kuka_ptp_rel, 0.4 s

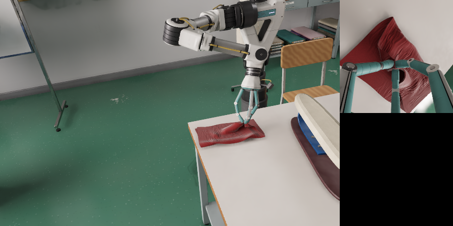R joints 110 53 -117 125 -116 83 -33, 482 -261 57, 33 -28 -90, 25 -89 37, 4, tips 0 -11 198, 5 -1 200, -9 3 199. Torso joints 278. Base. Camera 1451 -665 787, -84 7 -53, 16 98 -13

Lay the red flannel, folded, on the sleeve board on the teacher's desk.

PTP_REL {A1 -2.70, A2 -6.89, A3 -0.80, A4 3.51, A5 -5.65, A6 5.46, A7 6.91}
GRIP(1.4)
